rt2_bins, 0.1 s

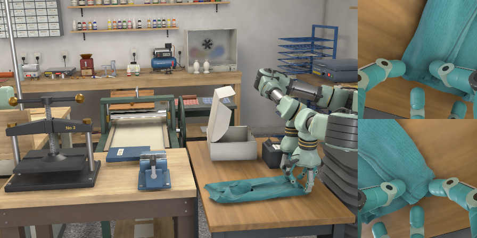R 358 -38 25, 0 10 -99, -87 -50 -5, 31, tips 0 -24 147, 21 12 147, -21 11 147. L 355 57 24, 0 -9 -100, 87 -49 4, 32, tips 0 24 147, 21 -12 147, -21 -12 146. Base. Camera 848 1256 622, -6 -96 -27, -100 7 -3

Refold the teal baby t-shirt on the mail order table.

0 128 128 127 128 128 128 198 128 128 128 128 128 128 128 128 128 128 128 127 128 128 128 197 128 128 128 128 128 128 128 128 128 128 128 128
